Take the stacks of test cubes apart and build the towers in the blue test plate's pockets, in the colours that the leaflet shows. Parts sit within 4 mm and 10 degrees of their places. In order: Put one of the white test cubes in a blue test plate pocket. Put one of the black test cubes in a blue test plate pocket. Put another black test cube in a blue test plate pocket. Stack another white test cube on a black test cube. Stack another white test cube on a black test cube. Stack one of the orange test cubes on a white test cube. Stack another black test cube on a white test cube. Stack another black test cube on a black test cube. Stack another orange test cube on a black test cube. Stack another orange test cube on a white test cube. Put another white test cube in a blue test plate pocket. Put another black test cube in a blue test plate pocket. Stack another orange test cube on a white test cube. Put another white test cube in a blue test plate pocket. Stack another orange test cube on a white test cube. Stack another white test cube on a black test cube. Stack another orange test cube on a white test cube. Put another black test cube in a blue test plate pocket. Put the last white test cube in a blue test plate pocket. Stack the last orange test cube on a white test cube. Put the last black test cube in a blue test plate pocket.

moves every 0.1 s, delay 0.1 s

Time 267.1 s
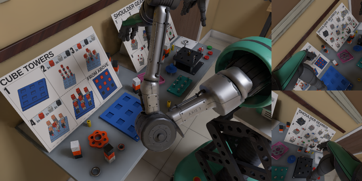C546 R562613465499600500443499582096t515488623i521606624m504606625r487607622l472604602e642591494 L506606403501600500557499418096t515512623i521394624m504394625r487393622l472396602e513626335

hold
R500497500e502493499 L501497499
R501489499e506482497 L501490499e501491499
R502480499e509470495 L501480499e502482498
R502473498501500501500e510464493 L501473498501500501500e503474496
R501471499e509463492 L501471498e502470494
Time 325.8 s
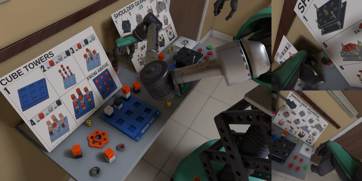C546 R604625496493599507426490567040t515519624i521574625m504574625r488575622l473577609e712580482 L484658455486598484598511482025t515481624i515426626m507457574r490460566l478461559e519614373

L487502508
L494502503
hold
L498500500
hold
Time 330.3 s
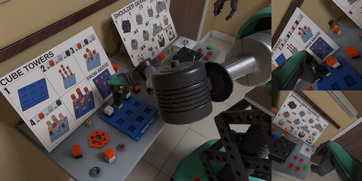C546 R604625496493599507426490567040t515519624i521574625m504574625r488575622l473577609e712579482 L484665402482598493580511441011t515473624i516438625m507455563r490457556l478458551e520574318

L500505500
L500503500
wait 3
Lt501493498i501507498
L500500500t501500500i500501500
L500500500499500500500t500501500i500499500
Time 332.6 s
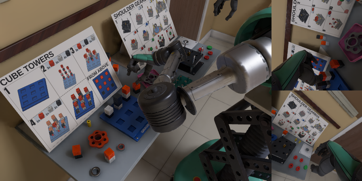C546 R604625496493599507426490567040t515519624i521574625m504574625r488575622l473577609e712580482 L501658423448581473561513422025t515482624i515425626m506457574r490459566l478460559e516604335

L509519510496504507500
L504515503
L500508500
L500504500
L500501500
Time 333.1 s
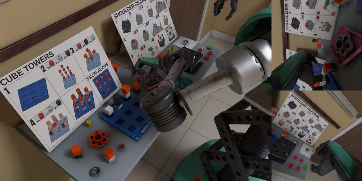C546 R604625496493599507426490567040t515519624i521574625m504574625r488575622l473577609e712580482 L504665427440575472556514418025t515482624i515425626m506457574r490460567l479461560e518613342

hold
hold
L500509499500501500500t500497500i500504500
L501517499500503501500t500495500i500506500
L501519500t500495500
L500513500t500496500i500506500
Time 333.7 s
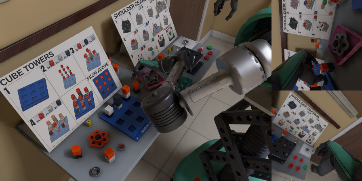C546 R604625496493599507426490567040t515519624i521574625m504574625r488575622l473577609e712580482 L505669427439574473554514417022t515479624i515428626m506457574r490460567l479461560e519614341

L500509500t500496500i500506500
L500505500t500496500i500506500
Lt500496500i501506500
L501499500t500496500i501506500
L500492500t500498500i500504499
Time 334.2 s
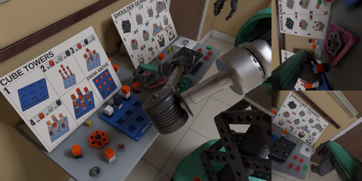C546 R604625496493599507426490567040t515519624i521574625m504574625r488575622l473577609e712580482 L505674427438574473554515417012t515474625i515436626m506457574r490460567l479461560e520616342

L499483499t501492498i501509497m500499498r500499498l500500498
L497469497500496500500t501486496i502513495m500500497r500500497l501500497
L494458492500492500500t501485495i502513495m500500497
L487457484500488500500t501484496i502514496m500500497r500500497l501499497
L479465475500486500500m500500497r500500497e492477489
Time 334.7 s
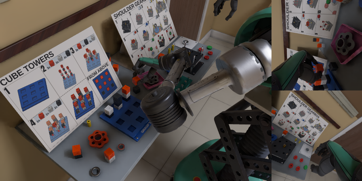C546 R604625496493599507426490567040t515519624i521574625m504574625r488575622l473577609e712580482 L503662425440574470558515420010t515473624i516438625m506457571r490460564l479461557e518612341

L471479465500485500500m500500497l500500498
L466490460499484500500i502515495m500500497r500500497l500500498
L468501460499486499500
L473506467500490500500m500500497r500499497l500499498
L483510479500494500500
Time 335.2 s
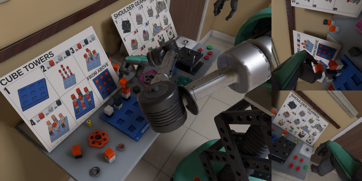C546 R604625496493599507426490567040t515519624i521574625m504574625r488575622l473577609e712580482 L490653408450575456577514437010t515473624i515438626m506456567r490460560l479460554e516600332

L493510491m500500497r500499497l500499498
L499507498
L500504500
Lm500499499r500499499l500499499
hold
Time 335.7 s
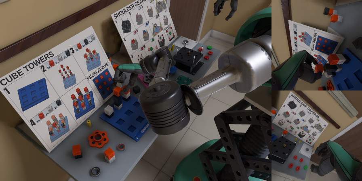C546 R604625496493599507426490567040t515519624i521574625m504574625r488575622l473577609e712580482 L485657402453575453580514441010t515473624i515438626m506456564r490459557l478459551e516597329

hold
L499502501498500499500r499498499
L498505501497500498500
L498506501
L498506501499500500500
L499505500499500500500
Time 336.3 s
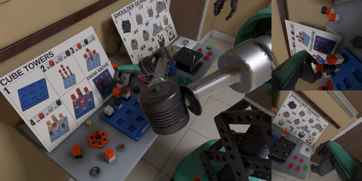C546 R604625496493599507426490567040t515519624i521574625m504574625r488575622l473577609e712580482 L484659402454574451580511441011t515473624i515438626m506455563r489457556l478458551e516599330

L500503500
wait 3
Lt501492498i501507498
L500500500t501500500i500501500
Lt500501500i500499500
Lt500502500i500499500
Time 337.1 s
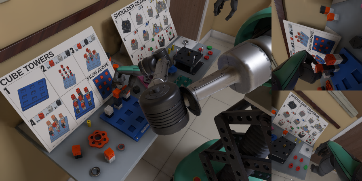C546 R604625496493599507426490567040t515519624i521574625m504574625r488575622l473577609e712580482 L484660403454574450580510441012t515474624i515437626m506455563r489457556l478458551e516600331

L500499499t500502500i500498500
L500497499t500503500i500498500
L500492500t500507500i500490500m500502503r500502504l500501503
L501487502m500503505r500501503
L506486509502500499500t500504500m500501507r500502507l501502506
L513488518503500498500m500500506r500500504l501501503
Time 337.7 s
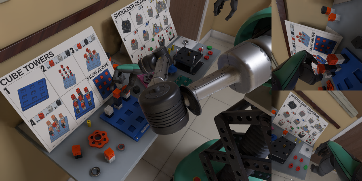C546 R604625496493599507426490567040t515519624i521574625m504574625r488575622l473577609e712580482 L484657403454574450580510441022t515480624i515428626m507457566r490458558l478459553e516599330

L521493530506500496500m500499506r500500504l500500503
L526497540509501494500r500500502l500500502
L529501545511501492500r500500502e501524529
L530502545513501491500e502521529
L530503544514501491500r500500502l501500501
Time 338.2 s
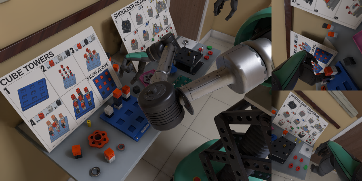C546 R604625496493599507426490567040t515519624i521574625m504574625r488575622l473577609e712580482 L496654419460583461580511441025t515482624i515426626m507457574r490459564l478460558e516608340

L529503544515502490500
L529503544516502490500r500501501
L528503543517502490500l500501501
L529503543517502490500
L529503543517501490500e510515521
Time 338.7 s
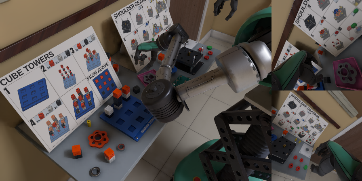C546 R604625496493599507426490567040t515519624i521574625m504574625r488575622l473577609e712580482 L513657445477597488581512443025t515482624i515426626m507457574r490459566l478461559e521620355

L529504544516501490500
L529504544515502491500
L529505544514502492500
L529507543513501493500
L525510538510501494500
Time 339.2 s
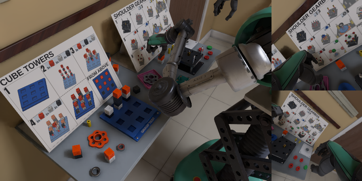C546 R604625496493599507426490567040t515519624i521574625m504574625r488575622l473577609e712579482 L527659467492599512582513444025t515482624i515426626m507457574r490460566l478461559e526627365

L520513530507501496500e512508519
L512513517504501498500
L505511507502500499500
L501507501
hold
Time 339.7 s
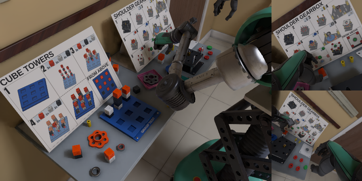C546 R604625496493599507426490567040t515519624i521574625m504574625r488575622l473577609e712580482 L537664480499597523582513445025t515482624i515426626m507457574r490460566l478461559e532631373

L500501499
hold
hold
hold
Le506506499
Le518516498
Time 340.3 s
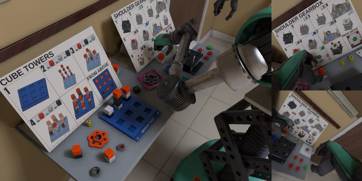C546 R604625496493599507426490567040t515519624i521574625m504574625r488575622l473577609e712580482 L537665480499597523582514445025t515482624i515426626m507457574r490460566l478461559e533632373

Le529523497
L501500500e535525498
Le537523499
Le539521501
L500500500e541518503
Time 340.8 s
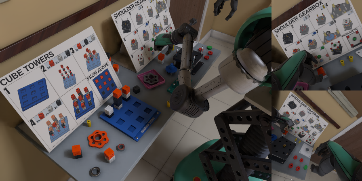C546 R604625496493599507426490567040t515519624i521574625m504574625r488575622l473577609e712580482 L537665480500597523582513445025t515482624i515426626m507457574r490460566l478461559e551644372

L500501499e532512502
Le515505501
hold
hold
L500508500500500501500t500495500i500507500e495499497
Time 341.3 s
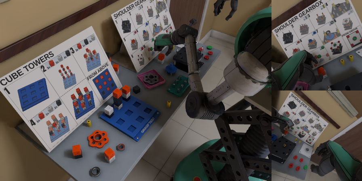C546 R604625496493599507426490567040t515519624i521574625m504574625r488575622l473577609e712580482 L537665480500597523582514445025t515482624i515426626m507457574r490460566l478461559e559647373

L500516499e495500494
L500518499t500495500i500507500
L500513499t500495500i500507500
L500508499t500496500i500507500
L500505499t500495500i500507500
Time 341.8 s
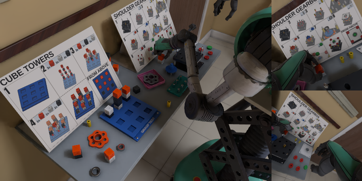C546 R604625496493599507426490567040t515519624i521574625m504574625r488575622l473577609e712580482 L537671480499597523582514445016t515476625i515433626m507457574r490460566l478461559e558647371

L500502500t500498500i500504499
Lt500494499i501507498
Lt501489497i502512496m500500497r500500497l501499498
L500499500t501484496i502515495
L500494499m500500497l501499497
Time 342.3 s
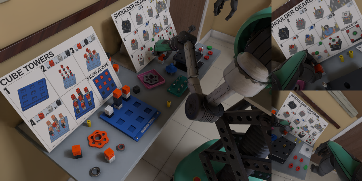C546 R604625496493599507426490567040t515519624i521574625m504574625r488575622l473577609e712580482 L537673480499597523582514445010t515473624i515439626m507457572r490460564l479461558e558647371

L499488496i503515495m500500497r500500497l501500498
L493483486t502485496m500500497l501500498
L486482474m500500497r500500497l500500498
L478482463m500500497r500499497l500500498
L472484456e482495461
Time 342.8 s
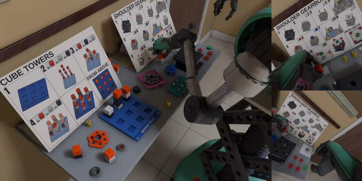C546 R604625496493599507426490567040t515519624i521574625m504574625r488575622l473577609e712580482 L534667475499597523582514445010t515473625i517439626m507457568r490460561l479460555e556647367

L468485453500501500500m500500497r500499497l500499498
L468485453
L468486454
L468486454499501500500i501515495m500499498r500499498l500499498
L468486454
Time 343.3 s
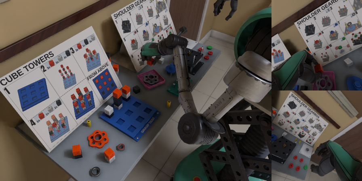C546 R604625496493599507426490567040t515519624i521574625m504574625r488575622l473577609e712580482 L516658449499597524582515444010t515473625i517439626m507456565r490459557l478459553e547641340

L468486453
L469486453500501500500
L469486454
L468486454
L468486454499501500500
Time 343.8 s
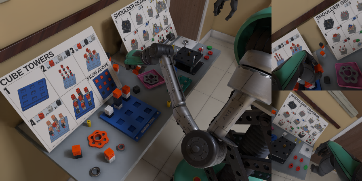C546 R604625496492599507426490567040t515519624i521574625m504574625r488575622l473577609e712580482 L501652427499597524581515443011t515473625i515439626m507455563r490458556l478458551e546633323

L468487453
L468488453
L469492454500500500500
L470498457
L475510464
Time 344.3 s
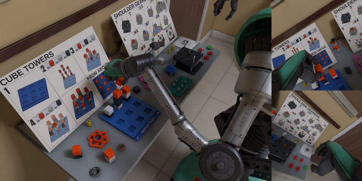C546 R604625496493599507426490567040t515519624i521574625m504574625r488575622l473577609e712580482 L485646403499597524580515442011t515473625i515439626m507455563r490458556l478458551e551626311

L481521473499501500500
L489532483
L494536491
L498530496
L500518499
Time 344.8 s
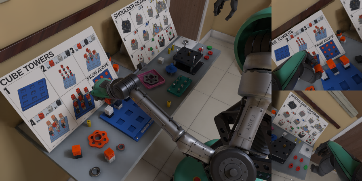C546 R604625496493599507426490567040t515519624i521574625m504574625r488575622l473577609e712580482 L476657390500597523579514441011t515473625i515439626m507455563r490458556l478458551e556627308

L500508500
L500503501
L500501500
hold
hold
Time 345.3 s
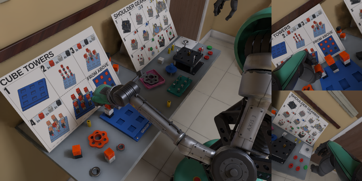C546 R604625496493599507426490567040t515519624i521574625m504574625r488575622l473577609e712580482 L476663390499597523580514441011t515473625i515439626m507455563r490458556l478458551e558628309

hold
L499502501499499498500
L497505501498499496500
L497505501498499496500
L499505500
L500504500
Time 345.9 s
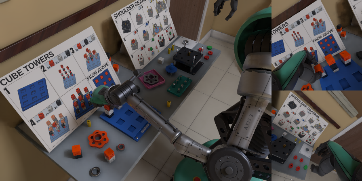C546 R604625496493599507426490567040t515519624i521574625m504574625r488575622l473577609e712580482 L475664390504598521581509442011t515473625i515439626m507455563r490458556l478458551e555628310

hold
L500500500
hold
hold
Lt501492498i501507498
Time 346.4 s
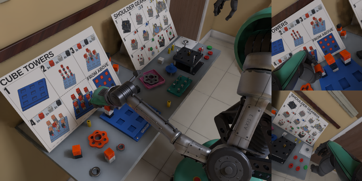C546 R604625496493599507426490567040t515519624i521574625m504574625r488575622l473577609e712580482 L475665390504598521581509442012t515474625i515438626m507455563r490458556l478458551e555628310

Lt499500500i500501500
Lt500501500i500499500
Lt500501500i500498500
L500499500t500502500i500498500
L500497500t500503500i499498500
L501492500t500507500i499491500m500500502r500500503l500501503
L503486499i500489500m500501507r500501503
L507478500t500503499i500491499m500500506r500502507l501502506
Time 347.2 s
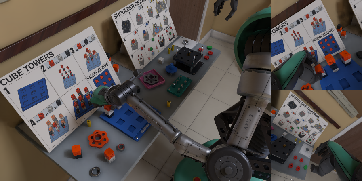C546 R604625496493599507426490567040t515519624i521574625m504574625r488575622l473577609e712580482 L475663390504598521581509442021t515480625i515431626m507456564r490458557l478459552e555627309

L512472503500500499500m499500506e500494494
L518475511501500499500i500499500m499500505l500500503e498494496
L523481521501500498500r500500502l500500502e496498500
L527491533m500500502r500500502
L528498542501500498500t500500501m500500501r500500502l501501502
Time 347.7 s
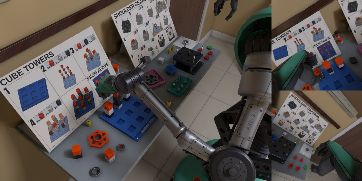C546 R604625496493599507426490567040t515519624i521574625m504574625r488575622l473577609e712580482 L484652396505598522581509442025t515481624i515425626m506456573r490460564l478460558e554626309

L529504546501500497500m500500501r500500502
L529507547501500497500
L528508547502500497500
L528508547502500497500
L528508547502500497500
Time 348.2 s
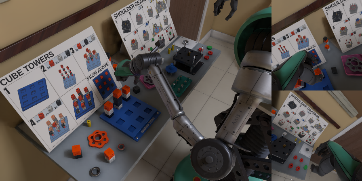C546 R604625496493599507426490567040t515519624i521574625m504574625r488575622l473577609e712580482 L499655420510597523582505442025t515481625i515425626m506457574r490460566l479461559e546631320

L529508546502500497500
L529508546502500497500
L528508547502500497500
L528508547502500497500
L529508547502500497500
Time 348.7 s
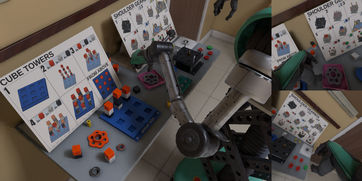C546 R604625496493599507426490567040t515519624i521574625m504574625r488575622l473577609e712580482 L514659444515595526582503442025t515481625i515425626m506457574r490460566l479461559e544640340

L529508546502500498500
L529508546502500498500
L528510546502500498500
L527511545502499498500
L524514539
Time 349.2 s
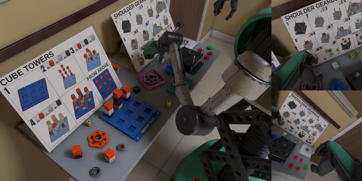C546 R604625496493599507426490567040t515519624i521574625m504574625r488575622l473577609e712580482 L529664469519594528582500442025t515481625i515425626m506457574r490460566l479461559e550645361

L519515531501500499500
L511514518
L505511506
L501507500
hold
